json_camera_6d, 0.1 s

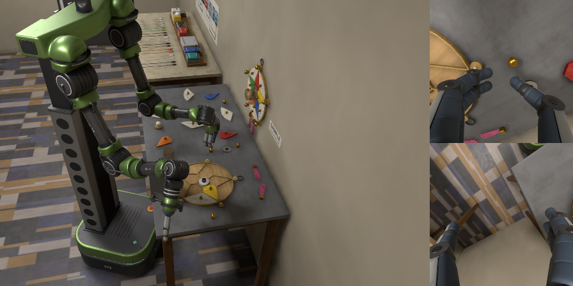R -167 312 1389, -4 76 64, 23 -62 75, 126, tips 0 -75 146, 12 74 147, -12 74 147. L -18 -1 1901, -4 77 64, 46 -55 69, 26, tips 0 22 146, 12 -21 146, -12 -21 147. Base. Camera 2110, 4 -77 -64
{"right": {"position": [-0.167, 0.312, 1.389], "rotation": [-0.971, -0.182, 0.152, 0.234, -0.620, 0.749], "gripper": 0.126, "thumb": [0.000, -0.075, 0.146], "index": [0.012, 0.074, 0.147], "middle": [-0.012, 0.074, 0.147]}, "left": {"position": [-0.018, -0.001, 1.901], "rotation": [-0.888, -0.322, 0.329, 0.459, -0.554, 0.695], "gripper": 0.026, "thumb": [0.000, 0.022, 0.146], "index": [0.012, -0.021, 0.146], "middle": [-0.012, -0.021, 0.147]}, "base": [0.000, 0.000, 0.000]}

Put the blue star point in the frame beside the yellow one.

{"right": {"position": [-0.167, 0.312, 1.389], "rotation": [-0.971, -0.181, 0.153, 0.234, -0.620, 0.749], "gripper": 0.126, "thumb": [0.000, -0.075, 0.146], "index": [0.012, 0.074, 0.147], "middle": [-0.012, 0.074, 0.147]}, "left": {"position": [-0.020, -0.041, 1.947], "rotation": [-0.943, -0.241, 0.230, 0.331, -0.600, 0.728], "gripper": 0.026, "thumb": [0.000, 0.022, 0.146], "index": [0.012, -0.021, 0.147], "middle": [-0.012, -0.021, 0.147]}, "base": [0.000, 0.000, 0.000]}
